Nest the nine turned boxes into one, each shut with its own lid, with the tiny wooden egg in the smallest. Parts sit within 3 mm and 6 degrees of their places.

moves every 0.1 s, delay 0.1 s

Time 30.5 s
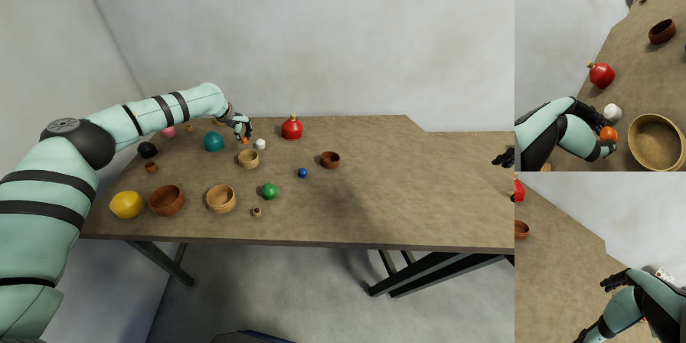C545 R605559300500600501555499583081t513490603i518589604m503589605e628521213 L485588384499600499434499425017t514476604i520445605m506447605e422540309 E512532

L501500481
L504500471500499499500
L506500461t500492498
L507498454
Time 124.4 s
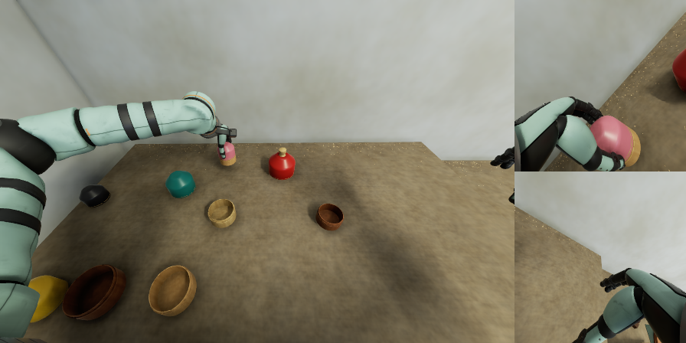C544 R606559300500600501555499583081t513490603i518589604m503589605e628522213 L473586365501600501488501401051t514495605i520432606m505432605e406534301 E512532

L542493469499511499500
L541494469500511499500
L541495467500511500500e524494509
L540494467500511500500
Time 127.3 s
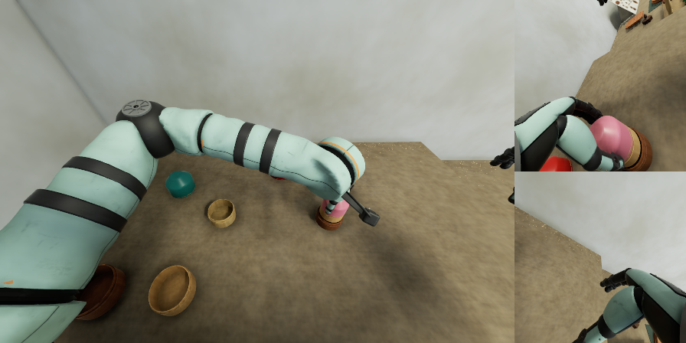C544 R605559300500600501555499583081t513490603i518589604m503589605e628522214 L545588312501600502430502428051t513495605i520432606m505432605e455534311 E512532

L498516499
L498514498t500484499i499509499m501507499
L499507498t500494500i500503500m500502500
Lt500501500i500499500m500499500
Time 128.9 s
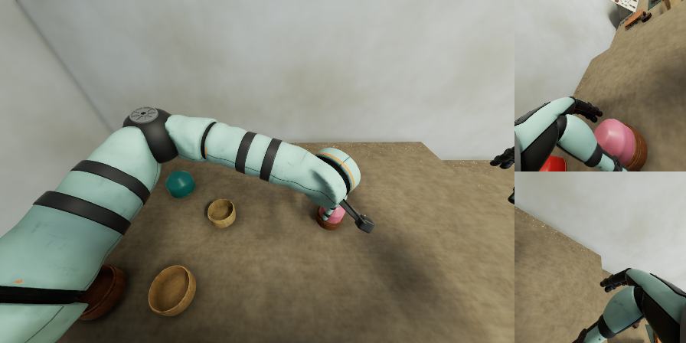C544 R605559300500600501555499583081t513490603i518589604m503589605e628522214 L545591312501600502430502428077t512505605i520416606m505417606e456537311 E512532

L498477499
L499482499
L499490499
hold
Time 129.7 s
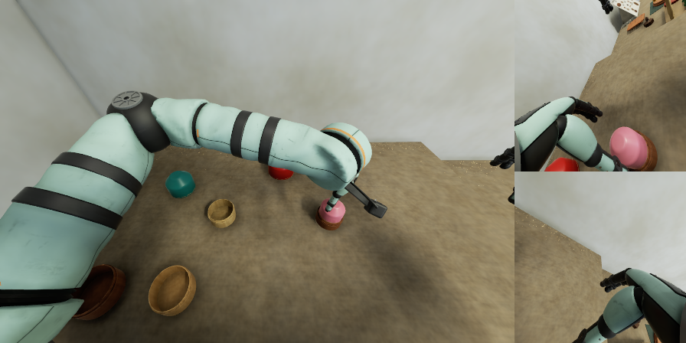C544 R605559300500600501555499583081t513490603i518589604m503589605e628522214 L545582312501600502430502428077t512505605i520416606m505416606e455531310 E512532

B499500523
B497501537
B496501550
B496500560
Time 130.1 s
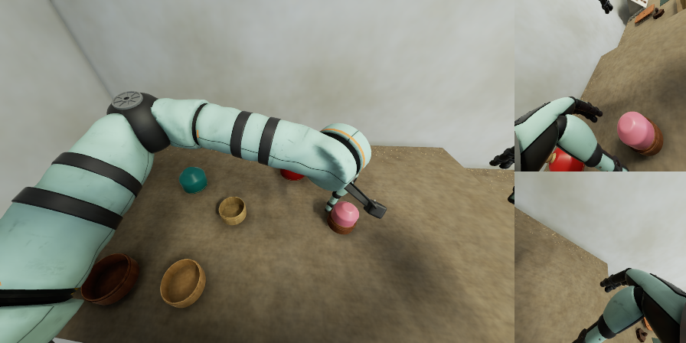C544 R605559300499600501555499583081t513490603i518589604m503589605e628521211 L545582312501600502430502428077t512505605i520416606m505416606e456531311 E512532

B495500566
B495501567
B496501564
B496500557
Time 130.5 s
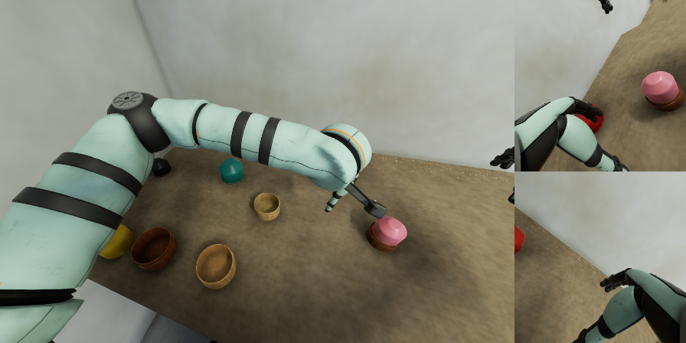C544 R605559300500600501555499583081t513490603i518589604m503589605e628522211 L545582312501600502430502428077t512505605i520416606m505416606e457531311 E512532

B497500546
B498501533
B499501517
hold
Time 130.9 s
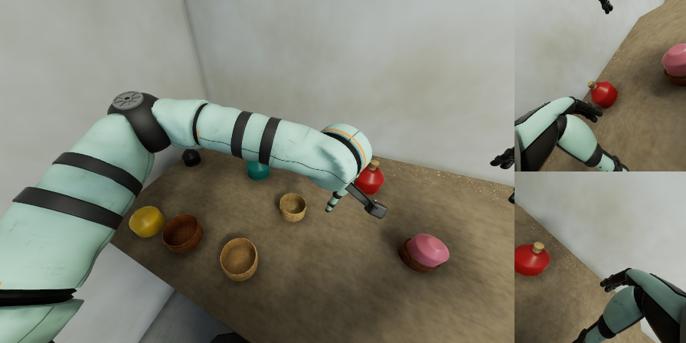C544 R606559300500600501556499583081t513490603i518589604m503589605e628522213 L545582312501600502430502428077t512505605i520416606m505416606e456531310 E512532

hold
L498499500 B500500500
L491499504500499500500
L483500508500497500500
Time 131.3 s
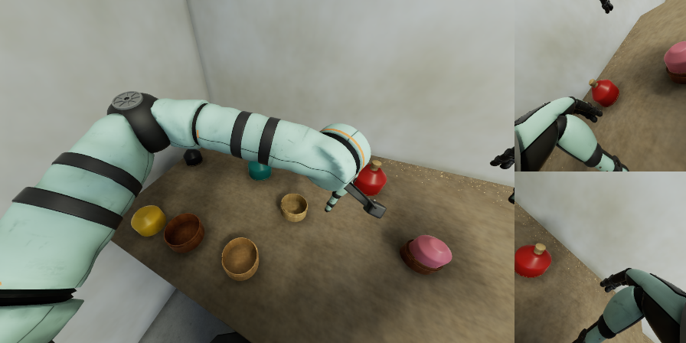C544 R605559300499600501556499583081t513490603i518589604m503589605e628522214 L544582312501600502431502428077t512505605i520416606m505416606e454531310 E512532

L473500514500495500500
L464500519500494500500t500503499i500497499m500496499
L458500523499493500500t501505499i500495499m500494500
L454500525499493500500i500495499
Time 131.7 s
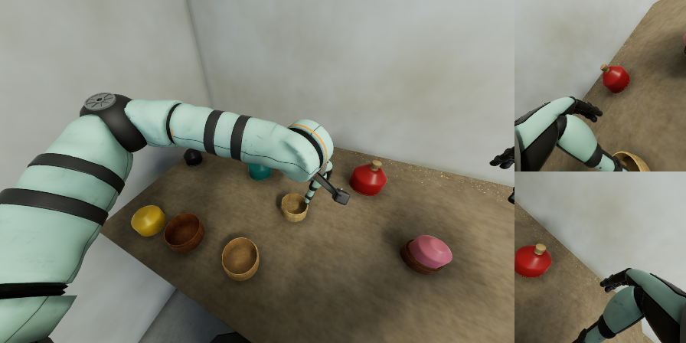C544 R605559300500600501555499583081t513490603i518589604m503589605e628522214 L532583320501600502436502423079t512507604i520415605m505415605e444531311 E512532

L454500525500493501500
L455499525500492501500t500501500
L455499526500492501500
L455499527500492500500
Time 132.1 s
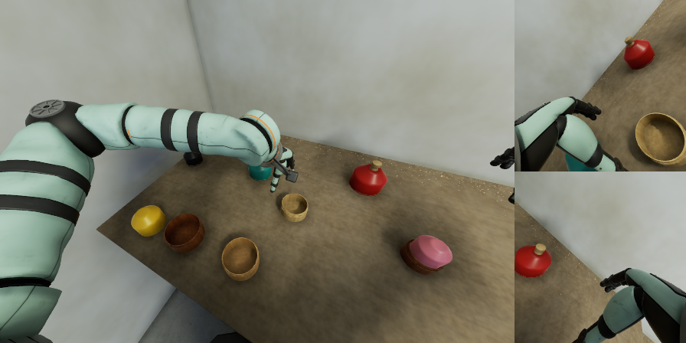C544 R606559300500600501555499583081t513490603i518589604m503589605e628522214 L512583332501600501446502416081t513510603i520411604m505411606e425532309 E512532

L455498527499492500500
L455497527499492501500
L455497525500492501500
L454498524500492501500
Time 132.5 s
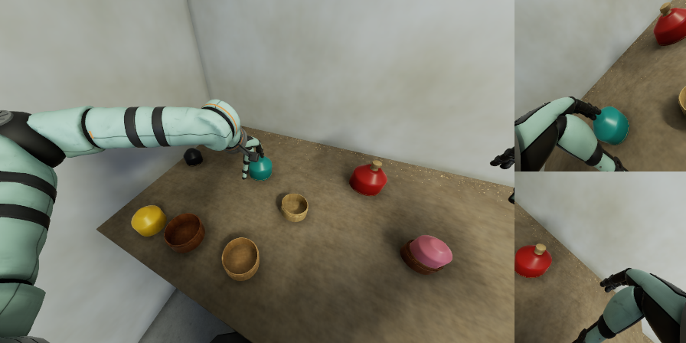C544 R606559300500600501555499583081t513490603i518589604m503589605e628522214 L492583344501600500456500410081t513510603i520411604m505411606e410533303 E512532

L455498524500492500500
L455498526500492500500
L455498527500492501500
L455499527500492501500
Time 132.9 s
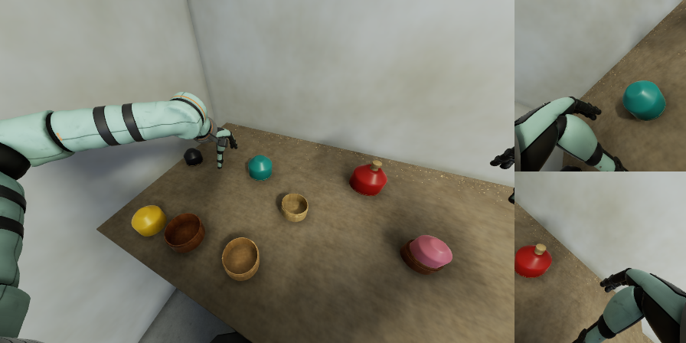C544 R606559300500600501555499583081t513490603i518589604m503589605e628522214 L471583356501600500468500405081t513510603i520411604m505411606e399534297 E512532

L455499527500492500500
L454500527500493500500e492499493
L454502526500493501500e494502495
L455503525501492501500e496506498
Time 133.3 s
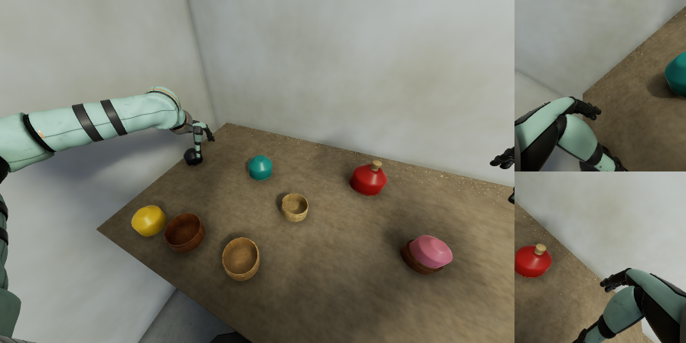C544 R606559300500600501555499583081t513490603i518589604m503589605e628522214 L451583368500600499479499402081t513510603i520411604m505411606e394534292 E512532

L460508523501492500500e499507501
L466511519500494500500
L477513512500496501500
L489512505501498501500
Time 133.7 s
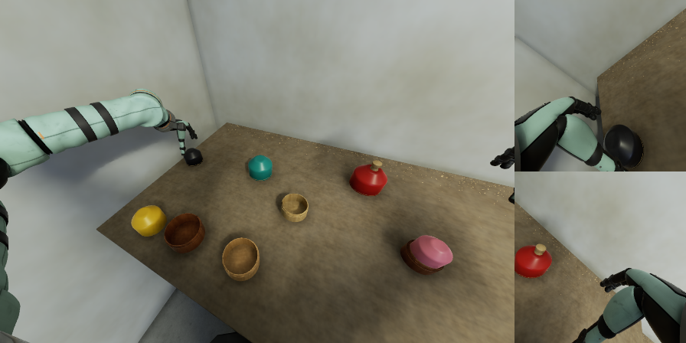C544 R606559300500600501555499583081t513490603i518589604m503589605e629522213 L435588378501600498488498401081t513510603i520411604m505411606e392537291 E512532

L496507501
hold
hold
hold
hold
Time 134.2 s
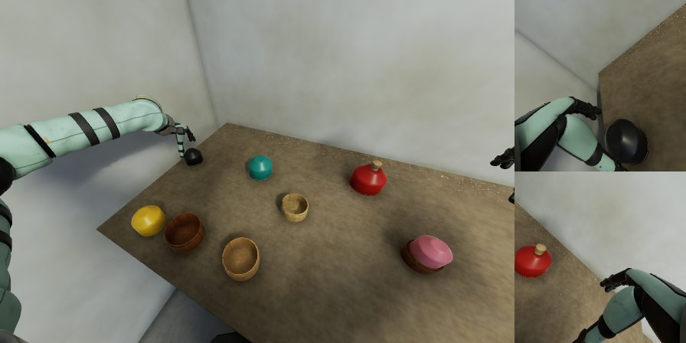C544 R606559300500600501555499583081t513490603i518589604m503589605e628522214 L433591379500600499490499401081t513510603i520411604m505411606e392538292 E512532

hold
L501498499
L502498498
hold
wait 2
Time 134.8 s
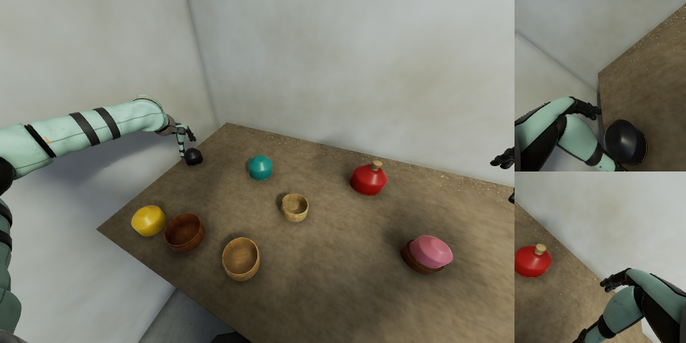C544 R606559300500600501555499583081t513490603i518589604m503589605e628522214 L433591379500600499490499401081t513510603i520411604m505411606e392538292 E512532

L502504500t500495501i500505501m500505500
L503510501i500505501
L502516501
L501518500t500497501i500498499m500499500
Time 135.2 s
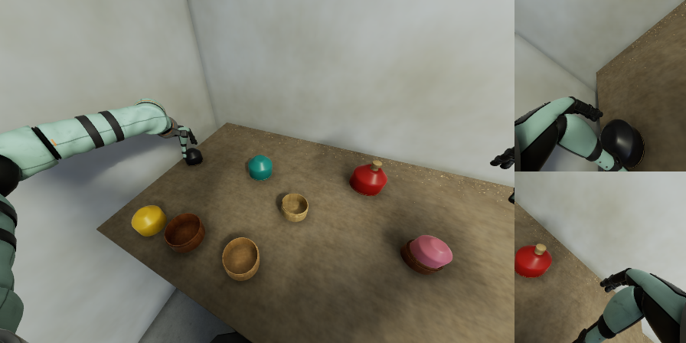C544 R606559300500600501555499583081t513490603i518589604m503589605e628522214 L434594380500600499490499401078t513507604i520418607m505415606e393539293 E512532

L500515499t500491502i500500499m500503500
L500510499t500500501i500496499m501500500
L500505499t500495501i500498499m500504500
Lt500489501i500501500m500507500
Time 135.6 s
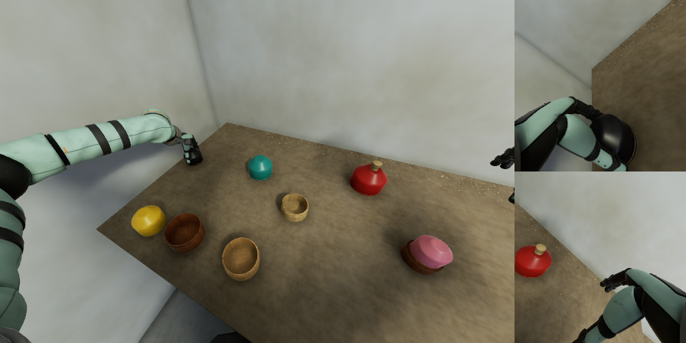C544 R606559300500600501555499583081t513490603i518589604m503589605e629522214 L434601380500600499489499401072t513502606i520419607m505416606e393542294 E512532

Lt500486502i500504501m500508500
Lt500486501i500505501m500507500
Lt501484501i500506501m500505500
Li499507501m500505500
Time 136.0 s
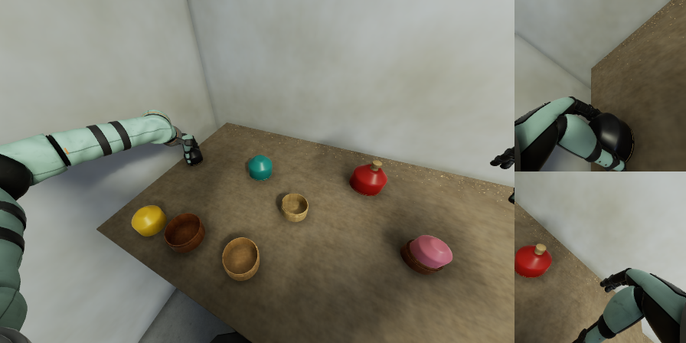C544 R606559300500600501555499583081t513490603i518589604m503589605e628522214 L434601380500600499490499401063t513497607i520420607m505422606e393543294 E512532

Lt501485499i499509500m500508499
hold
Lt501484499i500508500m500509499
Lt501483499i500508500m500510499
L500497498
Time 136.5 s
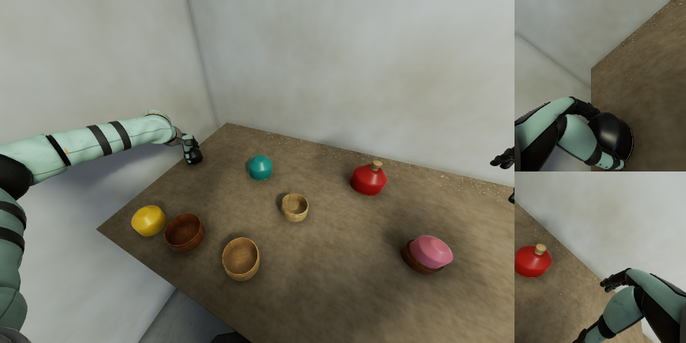C544 R606559300500600501555499583081t513490603i518589604m503589605e629522214 L434601380500600499490499401060t513496606i519423606m505423605e393543294 E512532

L500491498
L500483499t500481498i499508500m500510499
L500473500
L500464500
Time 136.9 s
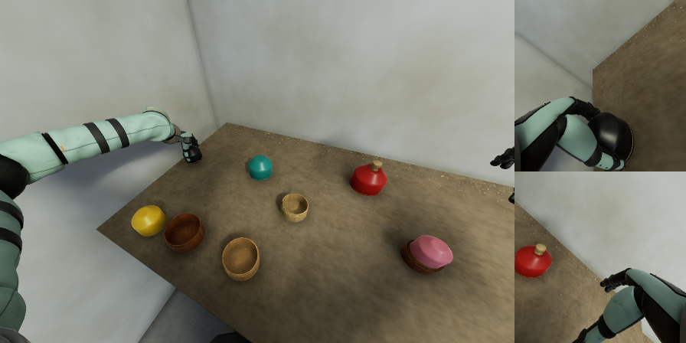C544 R606559300500600501555499583081t513490603i518589604m503589605e629522213 L434598380500600499490499401060t513496606i520423606m505423605e393541293 E512532

L500463499
L500465499
L499471499
L499480498
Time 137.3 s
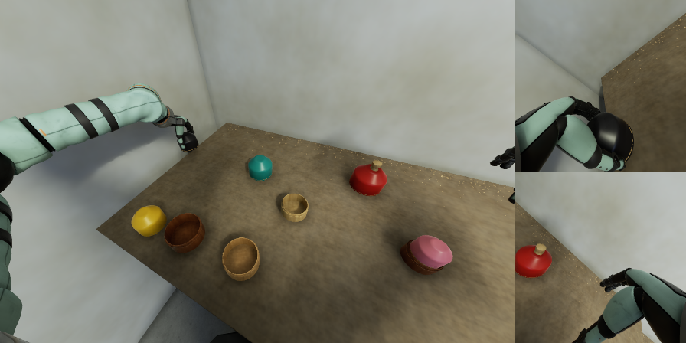C544 R606559300500600501555499583081t513490603i518589604m503589605e628522214 L434583380500600499490499401060t513495605i520423606m505423605e393536292 E512532

L499490498
L500496498
hold
hold
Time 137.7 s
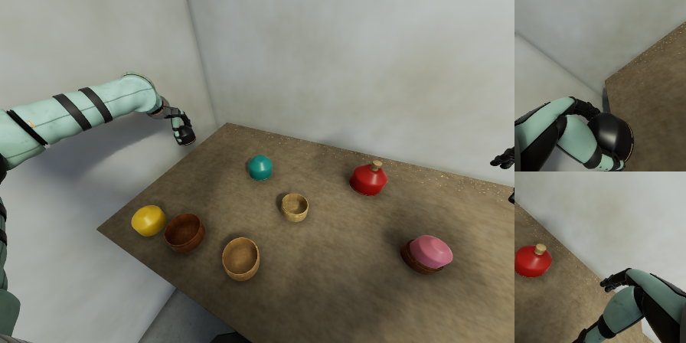C544 R606559300500600501555499583081t513490603i518589604m503589605e629522214 L434578380500600499490499401060t513495605i520423606m505423605e393535292 E512532

B500499499
B496494490
B489484473
B482474457
B477468446
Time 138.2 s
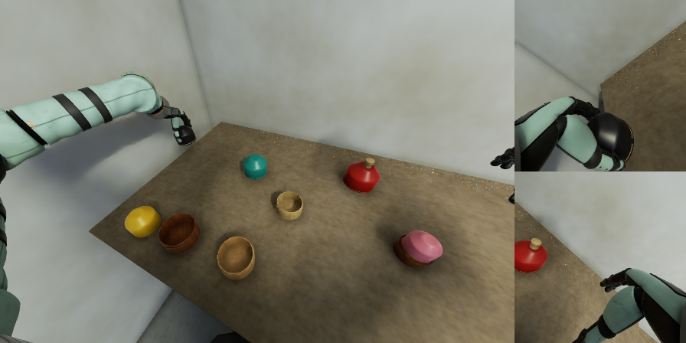C545 R606558300501600501555499583081t513490603i518589604m503589605e631521211 L435579379501600498490498401060t513495605i520423606m505423605e395534290 E512532

B474466441
B476467444
B481473455
B487482470
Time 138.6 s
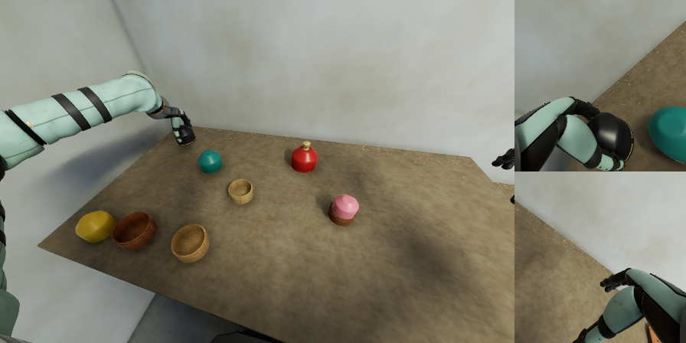C544 R605559300499600502555499583081t513490603i518589604m503589605e627522214 L434577379499600499490499401060t513495605i520423606m505423605e391535293 E512532

hold
hold
hold
hold
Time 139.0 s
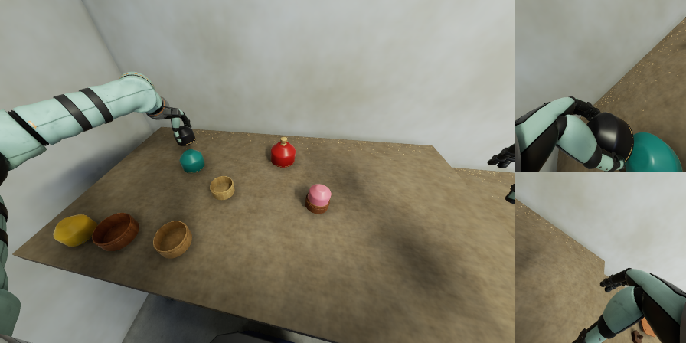C544 R605559301500600501555499583081t513490603i518589604m503589605e628521215 L433578380500600499490499401060t513495605i520423606m505423605e392535293 E512532

hold
hold
hold
hold
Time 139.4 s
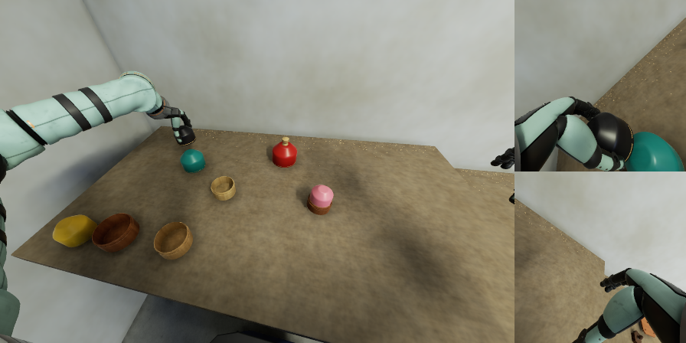C544 R606559300500600502556499583081t513490603i518589604m503589605e628522214 L434578379500600499490499401060t513495605i520423606m505423605e393535292 E512532

L500500499
L507499495500501500500
L515498490500503500500
L526497485500504500500
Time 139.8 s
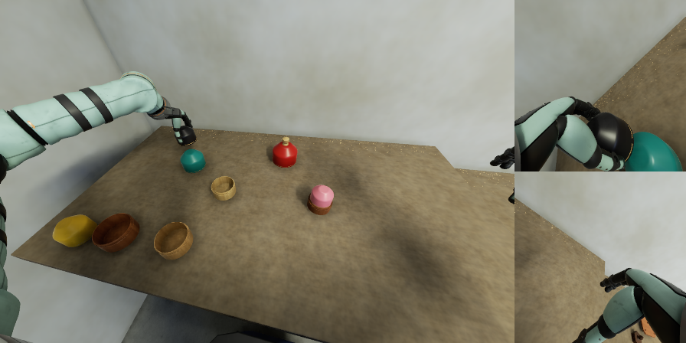C544 R606559300500600501555499583081t513490603i518589604m503589605e629522213 L436578379500600499489499401060t513495605i520423606m505423605e393534292 E512532

L536497481500506500500
L543497477500507501500
L547496475500507501500
L548495474499507500500
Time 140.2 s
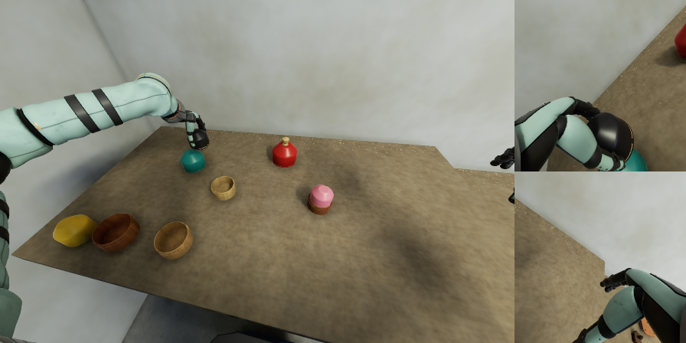C544 R606559300500600501555499583081t513490603i518589604m503589605e629522214 L451578371499600499481499402060t513495605i520423606m505423605e395534293 E512532

L547496474499507500500
L547495474499508500500
L546495474499508500500e521495513
L546495474500508500500e524492513
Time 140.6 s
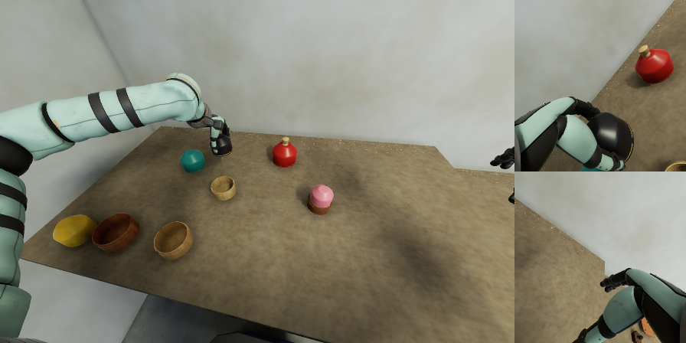C544 R606559300500600501556499583081t513490603i518589604m503589605e628522214 L472576360498600499470498405060t513495605i520423606m505423605e401533298 E512532

L546496473500508500500e527495514
L547496473499507500500
L547496473499507500500
L546497473500508500500
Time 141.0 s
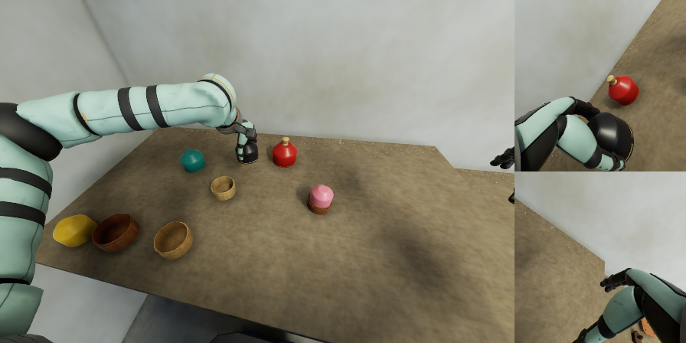C544 R606559300500600501555499583081t513490603i518589604m503589605e628522214 L493575348497600499459498409060t513495605i520423606m505423605e413529304 E512532

L546497473500508500500
L545497473500507500500
L545497474500507500500
L546498475500508500500
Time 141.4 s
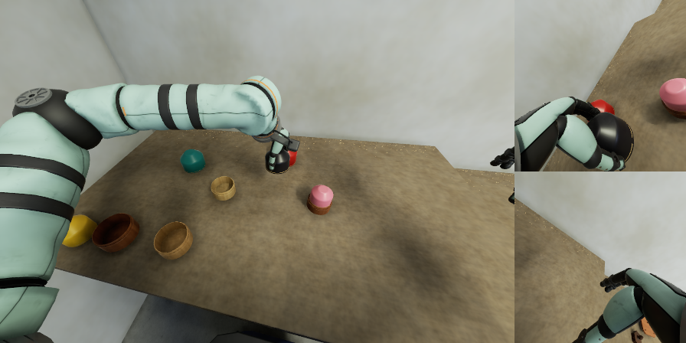C544 R606559300500600501556499583081t513490603i518589604m503589605e628522214 L514574336496600499449497414060t513495605i520423606m505423605e429528309 E512532

L545501475500508500500
L541506477500507499500
L536512480499506499500
L523514487500504499500
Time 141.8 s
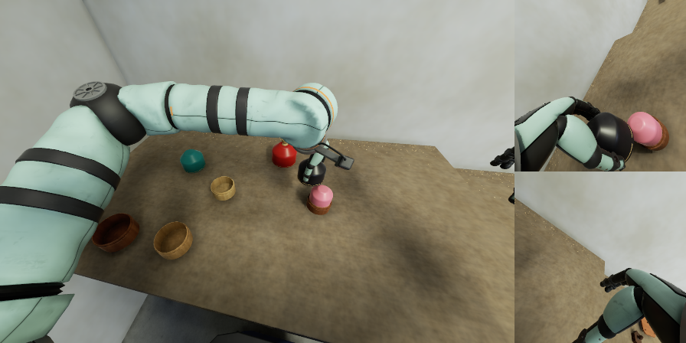C544 R605559300500600501556499583081t513490603i518589604m503589605e628522214 L534576326495600499439496421060t513495605i520423606m505423605e447528310 E512532

L511513493
L503507496500501499500
hold
hold
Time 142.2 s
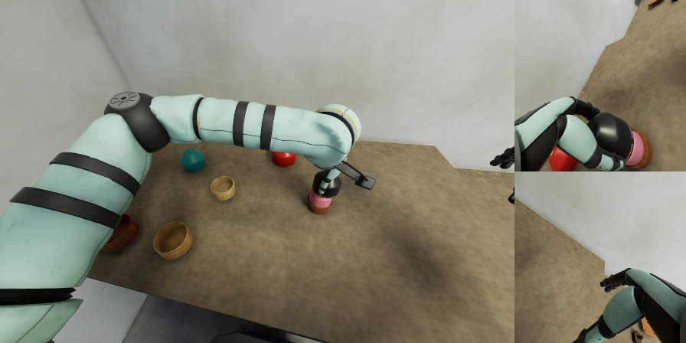C544 R605559300500600501555499583081t513490603i518589604m503589605e628522214 L542581322495600499436496423060t513495605i520423606m505423605e453531310 E512532

hold
L499499500
hold
L498501499502500500500
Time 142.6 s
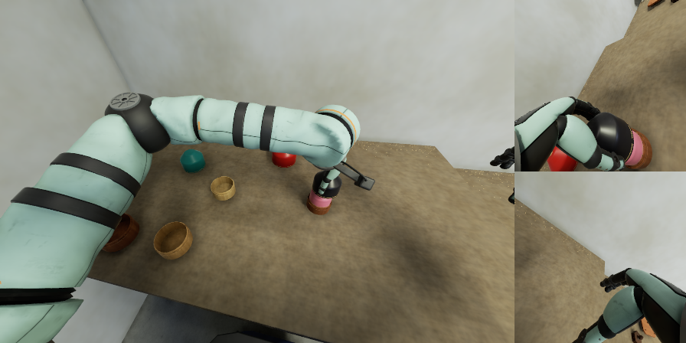C544 R605559300500600501555499583081t513490603i518589604m503589605e628522214 L542582322495600499436496423060t513495605i520423606m505423605e453531310 E512532

L497504499505500501500
L498510499505500501500
L499516499
L499519499
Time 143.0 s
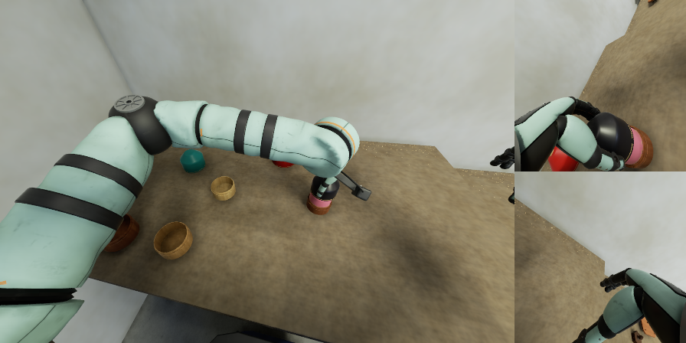C544 R605559300500600501555499583081t513490603i518589604m503589605e628522214 L541585322494600504436500423060t513495605i520423606m505423605e454532311 E512532

L499518499
L499511499
hold
L499499499
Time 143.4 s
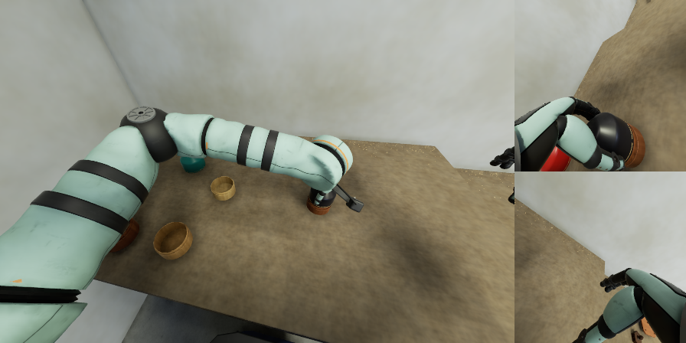C544 R605559300500600501555499583081t513490603i518589604m503589605e628522214 L541592322494600504436500423060t513495605i520423606m505423605e454537311 E512532

hold
hold
hold
L498499499
hold
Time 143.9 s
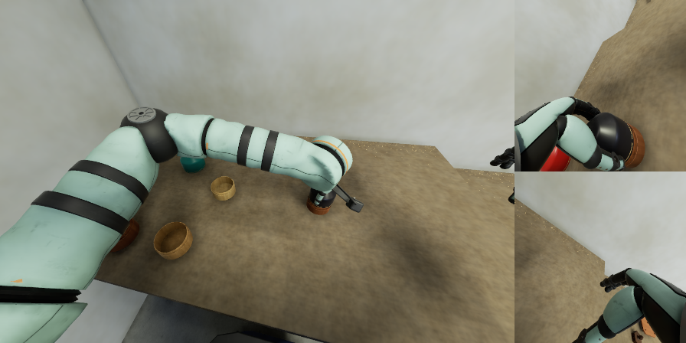C544 R605559300500600501555499583081t513490603i518589604m503589605e628522214 L541592322494600504436500423060t513495605i520423606m505423605e454537311 E512532

L498498499
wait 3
L499499500t502473497i500513500m499515498
L499500500t502470496i500514500m499516498
Lt502468494i499516499m500518497
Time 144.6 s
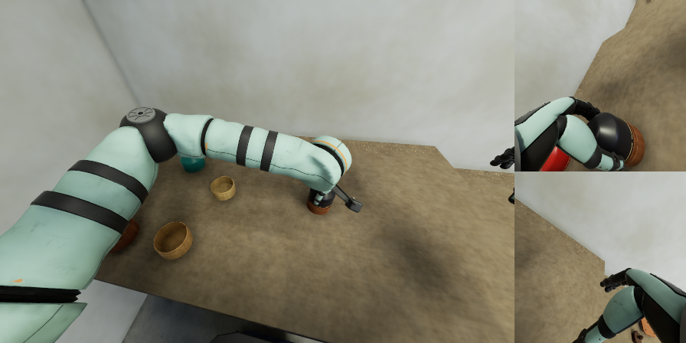C544 R605559300500600501555499583081t513490603i518589604m503589605e628522214 L541593322494600504436500423060t513495605i520423606m505423605e454537311 E512532

L498501499
L498502499
L499502500
L499503500
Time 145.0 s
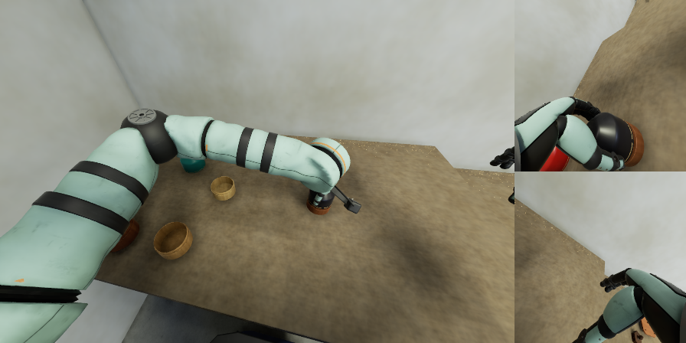C544 R605559300500600501555499583081t513490603i518589604m503589605e628522214 L541594322494600504436500423059t513495605i520424606m505424605e454538311 E512532

L499504499
L498505499
L498506499
hold
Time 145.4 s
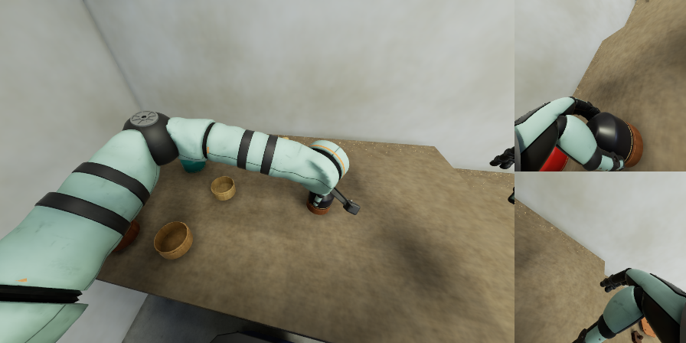C544 R605559301500600502555499583081t513490603i518589604m503589605e628522214 L541595323495600505436500423059t513495605i520424605m505424605e454539312 E512532

hold
L498500499t502470496i499514500m500516498
L498496499t502472496i499513500m500515498
L498491499t502474497i499512500m500514498
